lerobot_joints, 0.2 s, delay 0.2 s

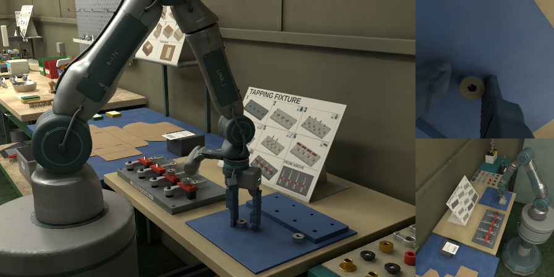R joints 23 31 130 0 19 -47, 404 -156 12, 0 0 -100, -41 91 0, 40. Torso joints 226. Base. Camera -344 -984 560, 60 75 -28, 78 -63 -3
{"j1.pos": 22.7, "j2.pos": 31.1, "j3.pos": 129.9, "j4.pos": 0.1, "j5.pos": 19.1, "j6.pos": -47.1, "grip.pos": 44, "t1.pos": 225.5, "forward.pos": 0.0, "left.pos": 0.0, "turn_left.pos": 0.0}

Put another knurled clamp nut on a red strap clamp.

{"j1.pos": 22.8, "j2.pos": 31.3, "j3.pos": 129.9, "j4.pos": 0.2, "j5.pos": 18.9, "j6.pos": -47.4, "grip.pos": 0, "t1.pos": 225.4, "forward.pos": -0.2, "left.pos": 0.1, "turn_left.pos": 0.0}
